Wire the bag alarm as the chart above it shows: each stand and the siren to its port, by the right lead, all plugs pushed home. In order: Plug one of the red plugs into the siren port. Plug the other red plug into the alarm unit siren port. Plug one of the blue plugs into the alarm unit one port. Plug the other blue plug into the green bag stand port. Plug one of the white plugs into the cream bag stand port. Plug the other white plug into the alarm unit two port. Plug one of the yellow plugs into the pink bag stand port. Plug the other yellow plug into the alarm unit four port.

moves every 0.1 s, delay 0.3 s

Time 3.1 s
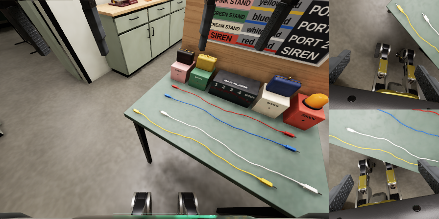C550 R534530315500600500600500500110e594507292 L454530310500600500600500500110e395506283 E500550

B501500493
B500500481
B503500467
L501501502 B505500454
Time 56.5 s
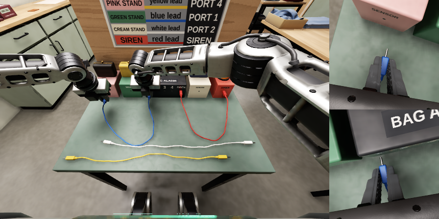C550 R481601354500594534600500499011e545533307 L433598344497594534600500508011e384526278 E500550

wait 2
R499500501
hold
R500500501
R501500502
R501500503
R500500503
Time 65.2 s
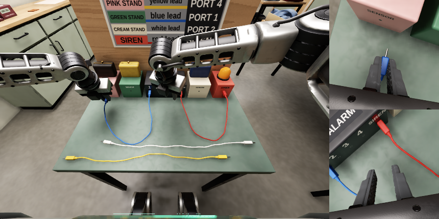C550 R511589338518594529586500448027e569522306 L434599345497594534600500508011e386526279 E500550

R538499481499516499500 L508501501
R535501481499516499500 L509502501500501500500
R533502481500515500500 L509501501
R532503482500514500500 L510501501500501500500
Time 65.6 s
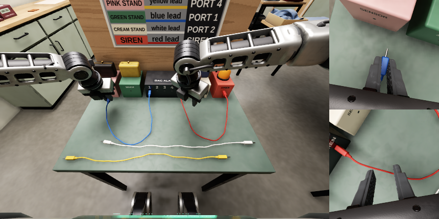C550 R529588330525594523569500428031e584521301 L437599345497594534600500507011e387526281 E500550

R532503482499514499500 L511502501500501500500
R532504482499514499503 L511502501500501500500
R532506482500513500500 L512501501500501500500
R531506482500512500495 L512501501500501500500
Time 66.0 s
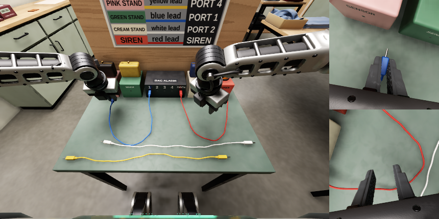C550 R543589322529594517551499414031e596522295 L442599346498594534600500506011e389527284 E500550

R529505482500512500500 L513501501500502500500
R526506483500512499500 L513501501
R525507484499511499500e517501483 L513501500500501499500e508497506
R524507484499510500500 L512501500500501499500
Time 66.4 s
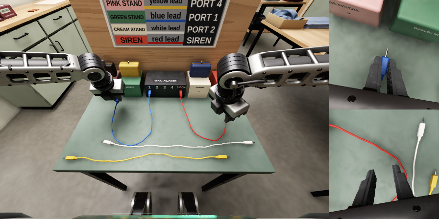C550 R557592314532594511534500406029e607524286 L447600346498594534600501504011e392527287 E500550

R523506484500510500500 L512501501500502500500
R522506485500510500500 L512501501
R521506487500509500500 L512500501500501500500
R519506488500508499500 L511501501
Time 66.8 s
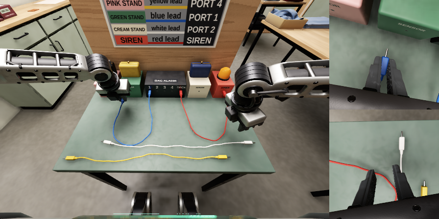C550 R568595306534594505518499402029e614525278 L453601347499594534600500502011e396527290 E500550

R518505489500507499500 L510501500500501500500
R515505490500506500500 L509501500
R512505491500505500500 L508501501500501500500
R507503495500503500500
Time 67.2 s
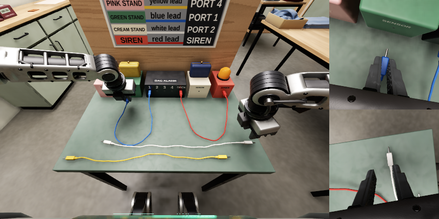C550 R577597301534594501505499400029e620527269 L458601347500594534600500500011e399527293 E500550

hold
hold
R500505500 L498500502
R500510501500500500503 L496500505
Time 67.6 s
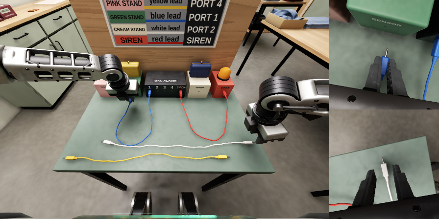C550 R580599299534594499500499400029e622528265 L460601347500594534600500499011e401527294 E500550

R500514501 L495501508
R500516500500500500495 L494501510
R501517500 L496500510
R501517501 L498500510
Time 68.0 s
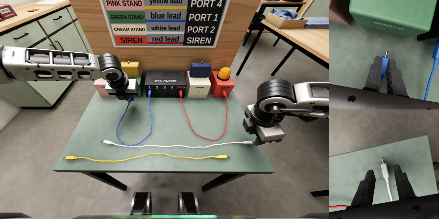C550 R580603299534594499500499400032e622529266 L458601349500594534600500499011e400528294 E500550

R500515501 L499500509
R500512500 L499499507
R500507500
R500502500500501500503 L501500501
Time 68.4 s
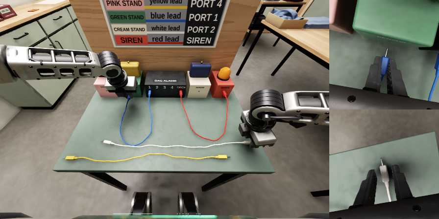C550 R580610299534594499500499400027e621532268 L457602354500594534600500499011e401528294 E500550

hold
L500500500
R500500500500500500496
hold
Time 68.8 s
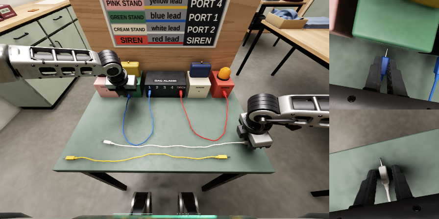C550 R580612299534594499499499400030e621533268 L457601355500594534600500499011e402528295 E500550

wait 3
L501499501
L501499502
L501500502
hold
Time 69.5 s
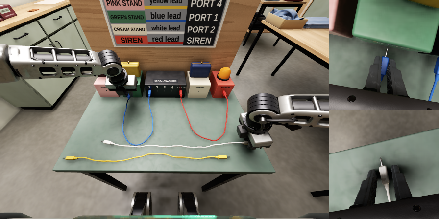C550 R580612299534594499499499400026e621533268 L457601355500594534600500499011e402528295 E500550

L500500502
hold
L500500502
L500500502
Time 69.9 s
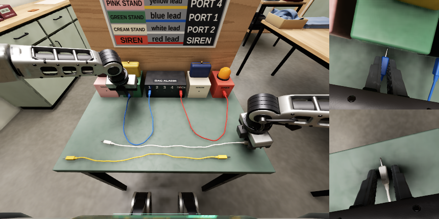C550 R580612299534594499499499400026e621533268 L457601355500594534600500499011e402528295 E500550

L500500502
L500500502
L500500502
L500500503
